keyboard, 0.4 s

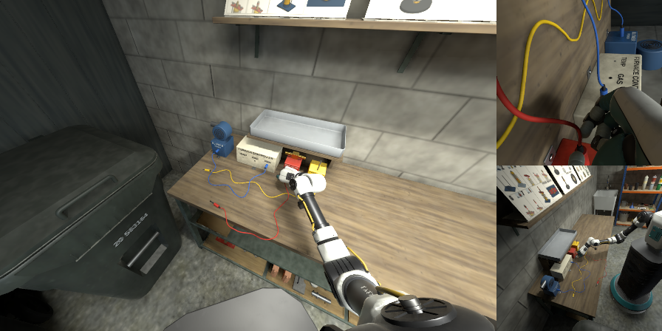R 209 632 585, 26 69 67, -93 0 37, 7, tips 18 31 106, 18 63 108, 6 43 74, -10 40 66, -21 39 59. Base. Camera 676, 1 68 73, 100 -1 0

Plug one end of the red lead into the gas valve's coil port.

> x7 thumb 0 3 0 index 2 -7 0 little 0 0 1
